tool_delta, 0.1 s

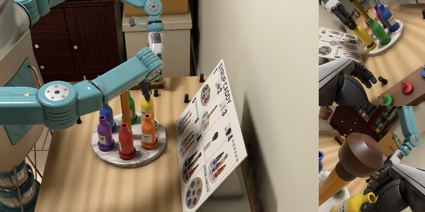R -71 860 1095, 4 100 3, -8 -3 100, 13, tips 15 32 124, 24 59 126, 6 60 126. L -49 941 1361, 0 100 0, -15 0 99, 47, tips 15 -16 124, 24 -78 126, 6 -78 125. Base. Camera 1026, -2 64 77, 100 4 0

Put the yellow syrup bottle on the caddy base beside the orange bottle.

R500500503500500500487t502520493i498489496m500491496 L500500500500500500501t500499500i500501500m500500500 B500500500
